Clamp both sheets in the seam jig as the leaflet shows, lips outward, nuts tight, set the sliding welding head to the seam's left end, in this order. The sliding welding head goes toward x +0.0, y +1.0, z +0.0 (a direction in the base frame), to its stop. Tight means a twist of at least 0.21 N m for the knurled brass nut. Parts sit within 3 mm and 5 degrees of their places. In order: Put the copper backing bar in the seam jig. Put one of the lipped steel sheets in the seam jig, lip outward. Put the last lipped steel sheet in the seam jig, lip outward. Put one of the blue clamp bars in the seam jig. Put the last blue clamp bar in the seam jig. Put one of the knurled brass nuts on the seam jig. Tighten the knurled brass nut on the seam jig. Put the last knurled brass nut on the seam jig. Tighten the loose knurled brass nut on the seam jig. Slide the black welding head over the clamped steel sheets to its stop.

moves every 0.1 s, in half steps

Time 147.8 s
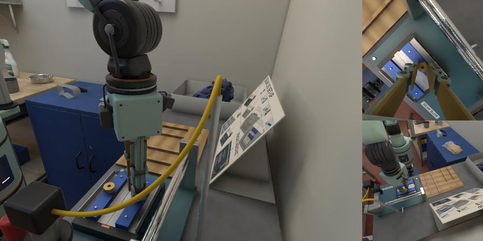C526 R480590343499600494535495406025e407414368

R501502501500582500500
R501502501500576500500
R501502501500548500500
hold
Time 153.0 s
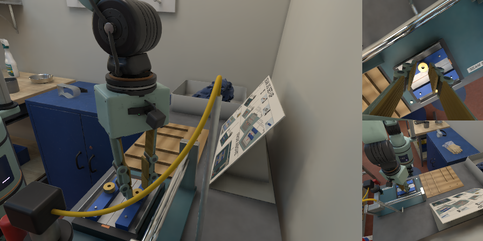C526 R481590342495600499419495442034e407414368

hold
R500500500500502500466
hold
hold
hold
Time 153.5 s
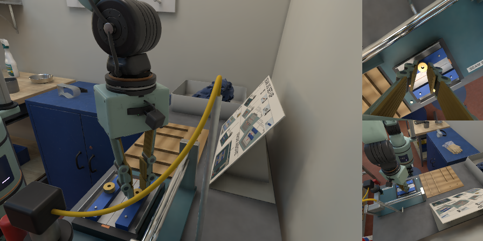C526 R480590342495600499418495443025e407414368

hold
hold
R501500501500518500500
R501500501500550500500
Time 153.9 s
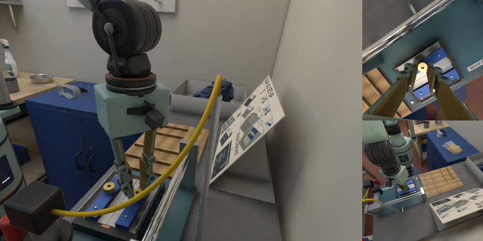C526 R480590341494600499415495447025e407414368

R501500501500572500500
R500500500500580500500
R500500500500582500500
R501502501500582500500
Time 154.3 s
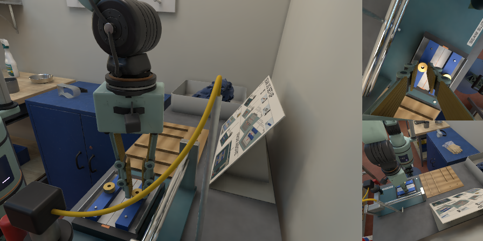C526 R480590341495600502400495502025e407414368

R501502501500580500500
R501502501500580500500
R501502501500580500500
R501502501500580500500
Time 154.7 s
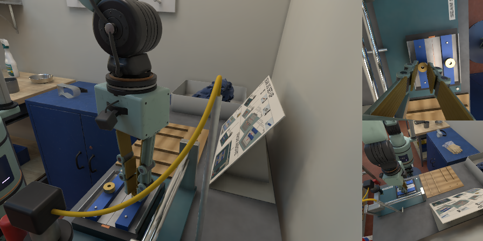C526 R479590340497600505419495559025e407414368

R501502501500580500500
R501502501500580500500
R503502500500580500500
R503502500500580500500
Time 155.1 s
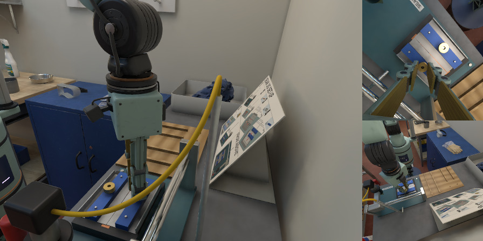C526 R478590341500600505468495595025e407414368

R503502500500580500500
R501502501501580499500
R501502501501580499500
R501502501500580500500
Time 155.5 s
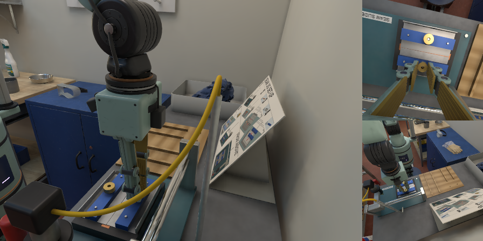C526 R477590342503600504528495596025e407414368

R503502503500580500500
R503502503500580500500
R503502503500580500500
R503502500500580500500
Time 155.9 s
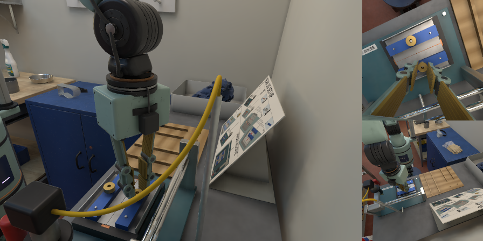C526 R477590343505600501578495563025e407415368

R503502500499580499500
R504502501499580499500
R504502501501580499500
R504502501501578499500
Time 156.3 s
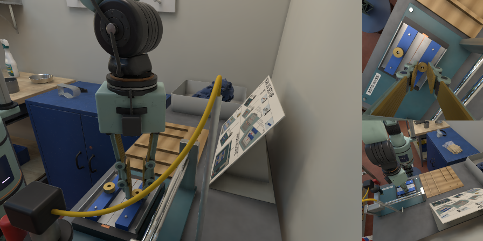C526 R478590343505600498600496506025e407415368

R503502500501580499500
R504502501499580499500
R504502501501580499500
R503502503501580499500
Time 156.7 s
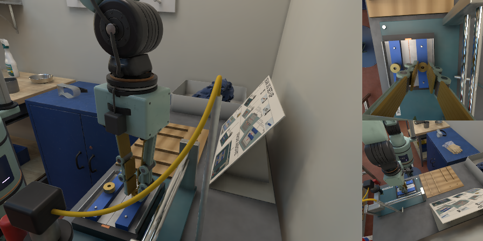C526 R479590344502600495585496448025e407415368

R504500501500580497500
R503500503499580499500
R503500503501580499500
R503500503501580499500
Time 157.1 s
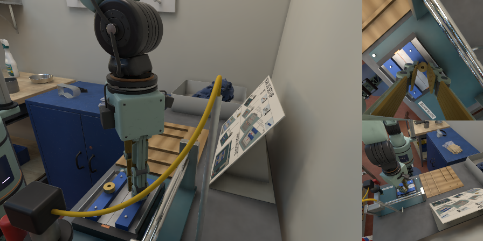C526 R480590344499600494540495409025e407415368

R503500503501580499500
R504500501500580500500
R504500501500560497500
R504500501500528497500
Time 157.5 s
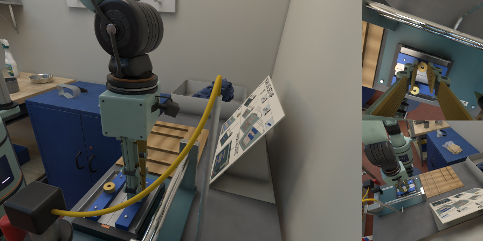C526 R480590343496600495486495401025e407415368

hold
R504500501500500500500
hold
hold
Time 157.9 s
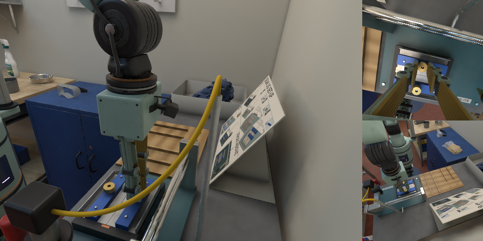C526 R480590343496600495483495402025e407414368

R504500501501500499515
R504500501501500499509
hold
hold
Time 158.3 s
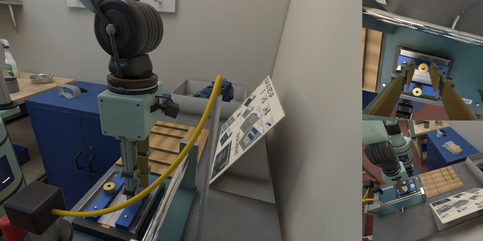C526 R481590343497600496483495402040e407415368

hold
hold
hold
R500500500500500500504
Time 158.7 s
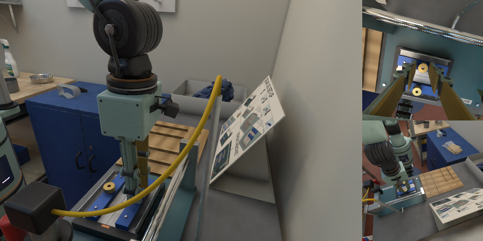C526 R481590343497600496483495402034e407415368

hold
hold
R499500499500480500500
R499500499500448500500
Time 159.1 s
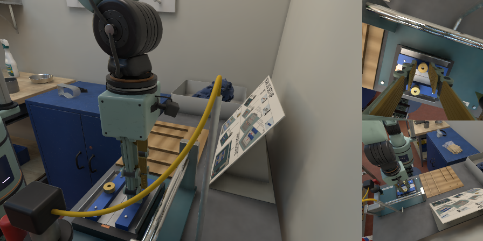C526 R481590343497600495494495400034e407415368

R499500499500428500500
R500500500500420500500
R500502500500420500500
R499502501500420500500
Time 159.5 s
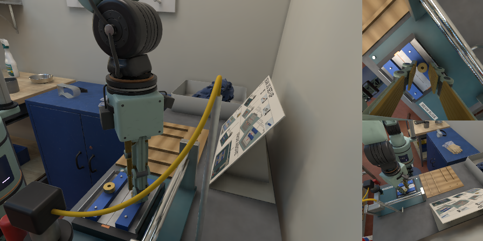C526 R480590344501600495551495414034e407415368

R499500501500420500500
R499498499500420500500
R500500497500420500500
R501500499500420500500
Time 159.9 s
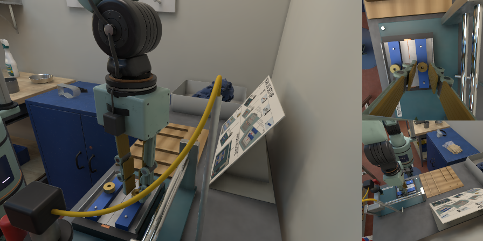C526 R479590344504600496591495459034e407414368

R500500500500420500500
R500500500500420500500
R500502500500420500500
R500502500500422500500
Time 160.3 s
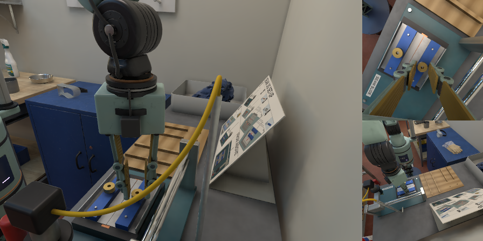C526 R478590343505600499598495519034e407415368

R500500500500422500500
R500500500500420500500
R500500500500420500500
R500500500500420500500
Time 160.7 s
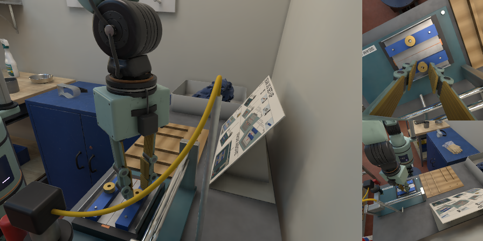C526 R477590342505600502569495572034e407415368

R500500500500420500500
R500500500500420500500
R500500500500420500500
R500498500500420500500
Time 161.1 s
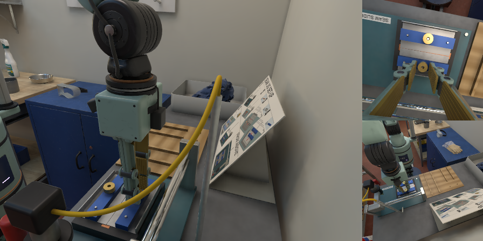C526 R477590341503600505515495599034e407415368

R500498500500420500500
R499500499500422500500
R500500500500422500500
R500500500500420500500
